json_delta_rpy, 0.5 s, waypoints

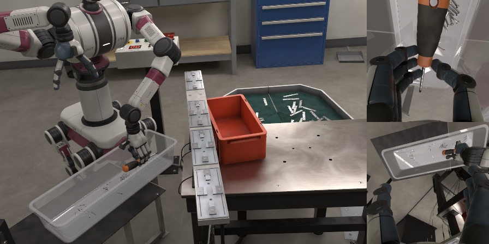R 481 -280 533, 0 0 -100, 0 100 0, 126, tips 0 -75 145, 23 74 147, 0 74 147, -23 74 147. L 502 -84 74, 3 1 -100, -99 -14 -3, 20, tips 0 14 144, 23 -23 146, 0 -24 146, -23 -15 145. Camera 1711 -818 1045, -67 56 -50, 68 73 -8

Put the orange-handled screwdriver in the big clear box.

{"right": {"position": {"x": -0.3, "y": 0.2, "z": 0.3}, "thumb": {"thumb_x": 0.0, "thumb_y": 0.1, "thumb_z": 0.0}, "index": {"index_x": 0.0, "index_y": -0.1, "index_z": 0.0}, "middle": {"middle_x": 0.0, "middle_y": -0.1, "middle_z": 0.0}, "ring": {"ring_x": 0.0, "ring_y": -0.1, "ring_z": 0.0}}, "left": {"position": {"x": 1.1, "y": 2.0, "z": -45.2}, "rotation": {"roll": -0.3, "pitch": -0.6, "yaw": -0.1}, "grip": 0.05, "thumb": {"thumb_x": 0.0, "thumb_y": -1.0, "thumb_z": -0.5}, "index": {"index_x": 0.0, "index_y": 0.4, "index_z": 0.0}, "middle": {"middle_x": 0.0, "middle_y": 0.4, "middle_z": 0.1}}}
